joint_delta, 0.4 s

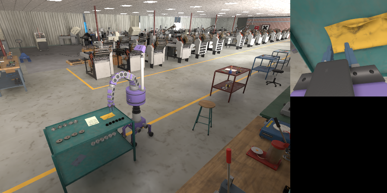R joints -25 19 16 22 -32 11 -65, 558 99 70, 3 0 -100, 100 -1 3, 33. Torso joints 155. Base. Camera 1516 1915 1256, -61 -67 -43, -74 67 0

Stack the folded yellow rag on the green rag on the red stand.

R511518489506494473517500 B500500500
